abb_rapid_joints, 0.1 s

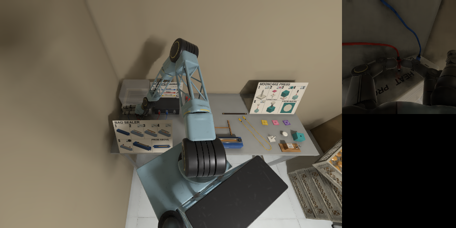R joints 29 77 29 105 -16 -12 -65, 729 83 43, 37 41 -83, 43 72 55, 6, tips 0 -16 157, 30 121 160, 0 13 160, -30 120 160. Torso joints 809. Base. Head -32 57. Camera 0 166 1097, 46 -28 -84, -52 -85 0
MoveAbsJ [28.7,76.6,29.4,105.0,-16.3,-11.8,-64.9], vmax, fine, tool0;
g_MoveTo 6.1;
Set_thumb [0.0,-16.2,157.4];
Set_index [30.3,121.0,159.9];
Set_middle [0.0,13.2,160.0];
Set_ring [-30.3,120.5,160.3];
Set_torso [808.8];
Set_base [0.0,0.0,0.0];
Set_head [-31.6,57.3];

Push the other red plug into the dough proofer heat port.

MoveAbsJ [28.8,76.6,29.5,104.8,-16.4,-11.6,-64.8], vmax, fine, tool0;
g_MoveTo 0.0;
Set_thumb [0.0,-12.1,154.5];
Set_index [30.3,120.4,160.0];
Set_middle [0.0,5.5,156.1];
Set_ring [-30.3,120.4,160.4];
